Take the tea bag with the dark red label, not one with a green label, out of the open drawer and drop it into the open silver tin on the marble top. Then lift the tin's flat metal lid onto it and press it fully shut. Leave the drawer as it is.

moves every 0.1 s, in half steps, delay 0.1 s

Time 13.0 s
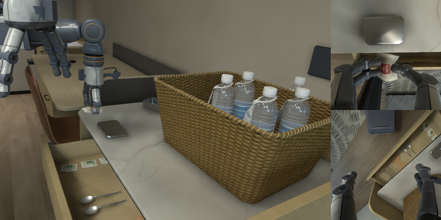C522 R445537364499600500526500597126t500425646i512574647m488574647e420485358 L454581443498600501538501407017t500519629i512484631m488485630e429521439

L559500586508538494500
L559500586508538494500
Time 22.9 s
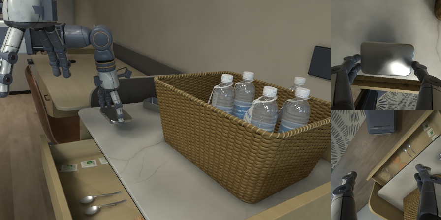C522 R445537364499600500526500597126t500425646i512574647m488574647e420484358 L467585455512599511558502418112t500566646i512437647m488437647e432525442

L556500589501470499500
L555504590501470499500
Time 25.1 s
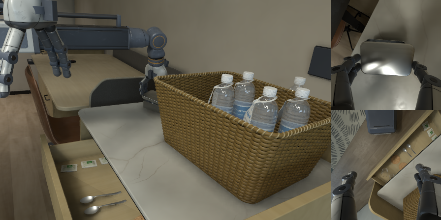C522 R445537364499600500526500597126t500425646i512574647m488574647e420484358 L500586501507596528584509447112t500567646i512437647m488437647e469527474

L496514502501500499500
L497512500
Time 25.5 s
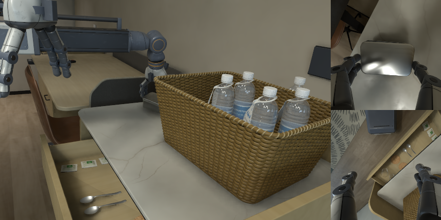C522 R445537364499600500526500597126t500425646i512574647m488574647e420484358 L499588502508595529584509447112t500567646i512437647m488437647e469529474

L493500513
L495500511499500499500
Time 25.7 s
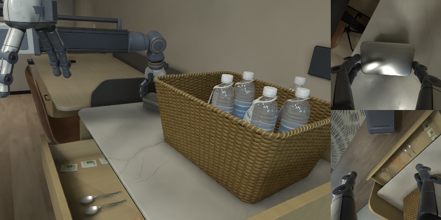C522 R445537364499600500526500597126t500425646i512574647m488574647e420484358 L499589504508595529584509447112t500567646i512437647m488437647e468529476

L495500509498500496500
L497500506498500496500
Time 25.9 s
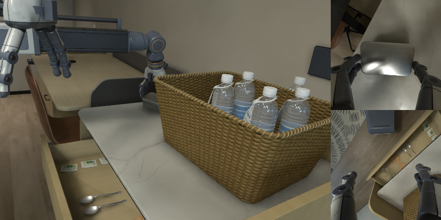C522 R445537364499600500526500597126t500425646i512574647m488574647e420484358 L499589505509596528584508446112t500567646i512437647m488437647e467529477

L497502506496502496500
L499502507494502495500
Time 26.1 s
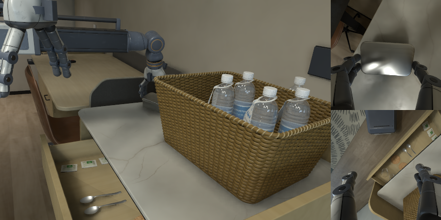C522 R445537364499600500526500597126t500425646i512574647m488574647e420484358 L499589505510596527584507446112t500567646i512437647m488437647e467529477

L500502506491500497500
L500502503490500502500
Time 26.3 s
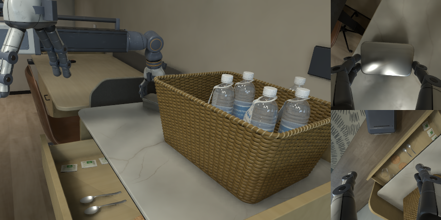C522 R445537364499600500526500597126t500425646i512574647m488574647e420484358 L499590506511596524584504446112t500567646i512437647m488437647e466530480

L499502501490500505500
L496502502490500505500
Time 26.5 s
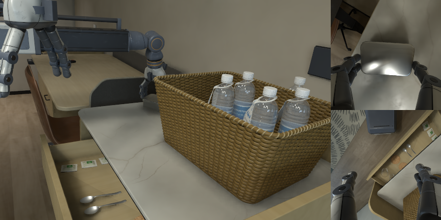C522 R445537364499600500526500597126t500425646i512574647m488574647e420484358 L499590506510597520584503446112t500567646i512437647m488437647e467529483

L493500499492500503500
L491500495493500504500
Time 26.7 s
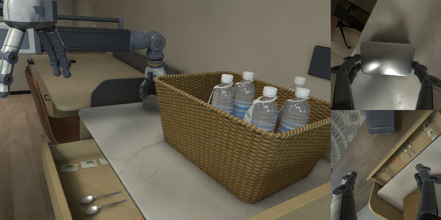C522 R445537364499600500526500597126t500425646i512574647m488574647e420484358 L499590506508598517584502445112t500567646i512437647m488437647e468529484

hold
hold
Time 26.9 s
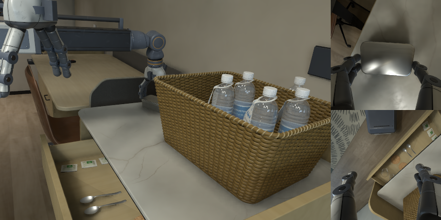C522 R445537364499600500526500597126t500425646i512574647m488574647e420484358 L498591506507599515584503445112t500567646i512437647m488437647e468529485

hold
L496500499
L496504499
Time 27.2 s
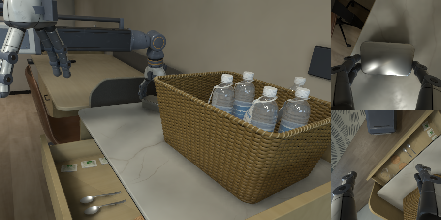C522 R445537364499600500526500597126t500425646i512574647m488574647e420484358 L498591506507599515584503445112t500567646i512437647m488437647e468529485

L499508499
L499510499
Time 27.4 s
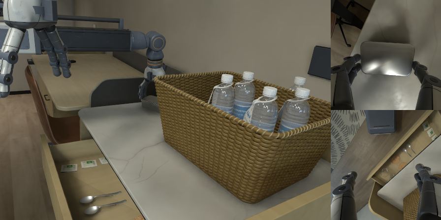C522 R445537364499600500526500597126t500425646i512574647m488574647e420484358 L498591506507599515584503445112t500567646i512437647m488437647e468530485

L499512499
L499514499
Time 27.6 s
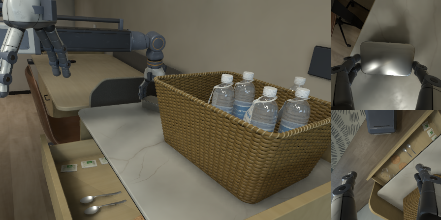C522 R445537364499600500526500597126t500425646i512574647m488574647e420484358 L498591506507599516584502445112t500567646i512437647m488437647e468530485

L499518499
L499520499
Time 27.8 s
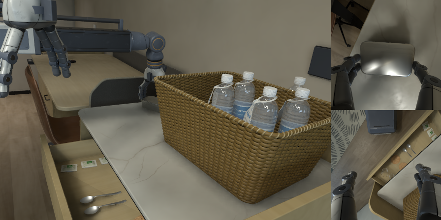C522 R445537364499600500526500597126t500425646i512574647m488574647e420485358 L498592506508598516584502445112t500567646i512438647m488437647e468530485

L499500499500500500500
Lt500468503i500525502m500524502
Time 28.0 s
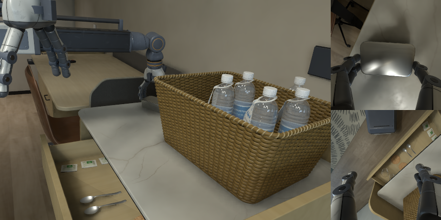C522 R445537364499600500526500597126t500425646i512574647m488574647e420485358 L498592506508598516584502445112t500567646i512438647m488438647e468531485

hold
hold
